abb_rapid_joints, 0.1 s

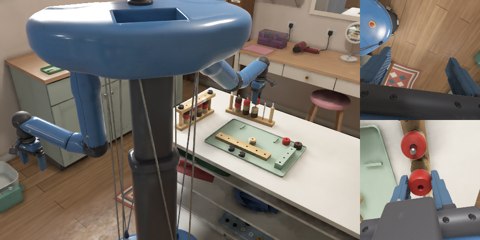R joints 53 45 51 0 -96 -93, 442 -695 925, 0 0 -100, 64 -77 0, 38. L joints 62 -9 118 0 -109 -102, 220 472 864, 0 0 -100, 64 77 0, 94. Torso joints 721. Base. Camera -1007 152 1768, 82 -23 -52, -26 -97 2
T_ROB_R: MoveAbsJ [53.0,44.7,51.2,0.0,-95.9,-92.9], vmax, fine, tool0;
T_ROB_R: g_MoveTo 37.7;
T_ROB_L: MoveAbsJ [61.5,-9.2,117.8,0.2,-108.6,-101.6], vmax, fine, tool0;
T_ROB_L: g_MoveTo 94.0;
Set_torso [720.9];
Set_base [0.0,0.0,0.0];

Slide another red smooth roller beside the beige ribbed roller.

T_ROB_R: MoveAbsJ [53.0,44.9,47.9,0.0,-92.8,-93.0], vmax, fine, tool0;
T_ROB_R: g_MoveTo 27.8;
Set_base [0.0,0.1,0.0];
